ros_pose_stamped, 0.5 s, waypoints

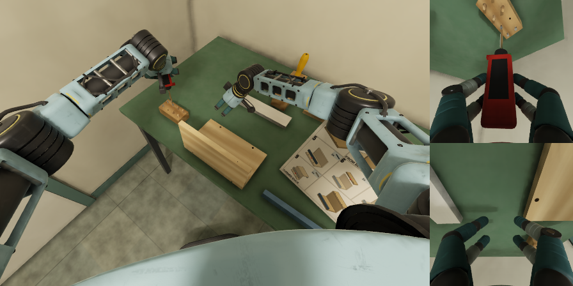R 636 -169 66, 33 27 -91, -63 78 0, 40, tips 19 -28 131, 19 28 131, -19 28 131, -19 -28 131. L 711 45 224, 65 -2 -76, 2 100 -1, 34, tips 19 23 129, 19 -28 131, -19 -25 130, -19 24 131. Base. Head -12 59. Camera 122 -15 668, 50 -11 -86, -21 -98 0
right_pose: {position: {x: 0.6360, y: -0.1689, z: 0.0663}, orientation: {x: -0.326, y: 0.920, z: 0.072, w: 0.205}}
right_gripper: {position: 0.0404}
right_thumb: {thumb_x: 0.0188, thumb_y: -0.0284, thumb_z: 0.1308}
right_index: {index_x: 0.0186, index_y: 0.0282, index_z: 0.1312}
right_middle: {middle_x: -0.0186, middle_y: 0.0283, middle_z: 0.1310}
right_ring: {ring_x: -0.0186, ring_y: -0.0283, ring_z: 0.1311}
left_pose: {position: {x: 0.7114, y: 0.0449, z: 0.2240}, orientation: {x: 0.006, y: 0.937, z: -0.007, w: 0.349}}
left_gripper: {position: 0.0343}
left_thumb: {thumb_x: 0.0193, thumb_y: 0.0227, thumb_z: 0.1286}
left_index: {index_x: 0.0186, index_y: -0.0278, index_z: 0.1313}
left_middle: {middle_x: -0.0186, middle_y: -0.0249, middle_z: 0.1303}
left_ring: {ring_x: -0.0186, ring_y: 0.0244, ring_z: 0.1305}
base: {forward: 0.0000, left: 0.0000, turn_left: 0.000}
head: {pan: -0.214, tilt: 1.028}

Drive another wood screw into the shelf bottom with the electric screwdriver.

right_pose: {position: {x: 0.6358, y: -0.1690, z: 0.0664}, orientation: {x: -0.326, y: 0.920, z: 0.071, w: 0.205}}
right_index: {index_x: 0.0186, index_y: 0.0279, index_z: 0.1311}
right_middle: {middle_x: -0.0186, middle_y: 0.0290, middle_z: 0.1310}
right_ring: {ring_x: -0.0186, ring_y: -0.0287, ring_z: 0.1306}
left_pose: {position: {x: 0.7110, y: 0.0455, z: 0.2168}, orientation: {x: 0.007, y: 0.938, z: -0.006, w: 0.347}}
left_gripper: {position: 0.0205}
left_thumb: {thumb_x: 0.0185, thumb_y: -0.0104, thumb_z: 0.1115}
left_index: {index_x: 0.0186, index_y: 0.0251, index_z: 0.0943}
left_middle: {middle_x: -0.0186, middle_y: 0.0249, middle_z: 0.0945}
left_ring: {ring_x: -0.0186, ring_y: -0.0257, ring_z: 0.0947}
base: {forward: -0.0001, left: 0.0000, turn_left: 0.001}
